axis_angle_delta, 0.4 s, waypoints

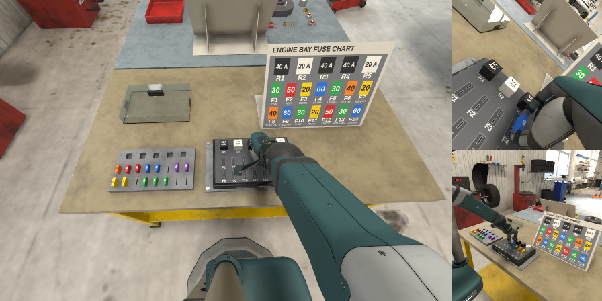R 46 494 85, 0 0 -100, 0 100 0, 13, tips 15 26 124, 16 65 125, 6 45 62. Base. Head 88 62. Camera -58 237 613, 2 47 -88, 100 -4 0

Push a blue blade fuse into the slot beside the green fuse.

position: 0.1 -0.1 -0.9; gripper: 0.0; thumb: 0.2 1.7 -0.4; index: 0.2 -1.6 -0.5; middle: 0.0 0.0 0.1
